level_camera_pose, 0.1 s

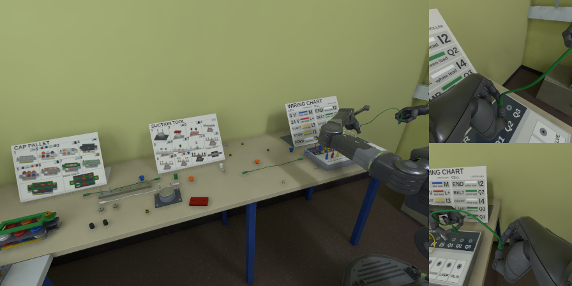R 1070 534 1173, -64 77 -8, -12 0 99, 2, tips 17 34 107, 18 56 108, 6 45 63, -10 43 56, -22 42 50. L 873 604 1205, 54 83 -16, -32 2 -95, 2, tips 17 -33 107, 18 -56 108, 7 -45 63, -10 -43 56, -22 -42 51. Base. Camera 1496, -3 46 89, 100 6 0
R768634543436577492488500599002t500500500i500500500m500500500r500500500l500500500 L718651551554583484468502405002t500500500i500500500m500500500r500500500l500500500 B500500500

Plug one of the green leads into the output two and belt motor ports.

R769643544436577492488500599000t500503498i501493496l500500501 L718657551553583484469502405000t500499499i501506496l501501501
